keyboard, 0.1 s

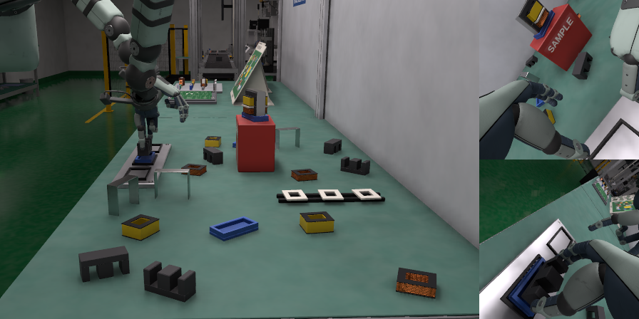R -239 280 1213, 0 100 0, -4 0 100, 59, tips 13 3 104, 20 75 105, 5 75 105, -8 36 47. L -197 240 1338, 0 100 0, -100 0 8, 70, tips 12 2 105, 20 -81 106, 5 -81 106, -9 -34 55. Base. Camera 342, 0 26 97, 100 -1 0

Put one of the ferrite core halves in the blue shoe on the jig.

R> f2 j1 x15
